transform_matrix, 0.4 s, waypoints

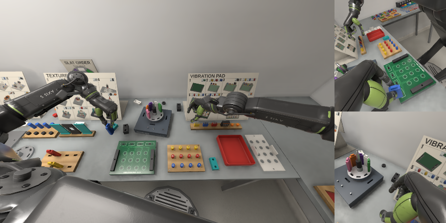R 479 -6 165, -17 38 -91, 91 42 0, 28, tips 15 17 124, 15 77 125, 6 43 74, -10 40 66, -21 39 59. L 320 357 172, -38 -6 -92, -17 99 1, 0, tips 15 -35 123, 16 -54 125, 6 -45 63, -11 -43 56, -22 -41 51. Base. Camera 98 22 607, 64 16 -75, 25 -97 0
right matrix: -0.382 0.908 -0.174 0.479 0.823 0.420 0.383 -0.006 0.420 0.003 -0.907 0.165; gripper: 0.028; thumb: 0.015 0.017 0.124; index: 0.015 0.077 0.125; middle: 0.006 0.043 0.074; ring: -0.010 0.040 0.066; little: -0.021 0.039 0.059
left matrix: -0.909 -0.169 -0.381 0.320 -0.159 0.986 -0.057 0.357 0.385 0.009 -0.923 0.172; gripper: 0.000; thumb: 0.015 -0.035 0.123; index: 0.016 -0.054 0.125; middle: 0.006 -0.045 0.063; ring: -0.011 -0.043 0.056; little: -0.022 -0.041 0.051
base: 0.000 0.000 0.000

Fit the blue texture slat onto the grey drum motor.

right matrix: -0.382 0.908 -0.174 0.480 0.823 0.419 0.382 -0.006 0.420 0.002 -0.908 0.164; index: 0.015 0.076 0.125
left matrix: -0.908 -0.168 -0.384 0.370 -0.161 0.986 -0.050 0.290 0.387 0.017 -0.922 0.176; thumb: 0.022 -0.063 0.111; index: 0.022 -0.026 0.110; ring: -0.010 -0.043 0.056; little: -0.021 -0.040 0.052
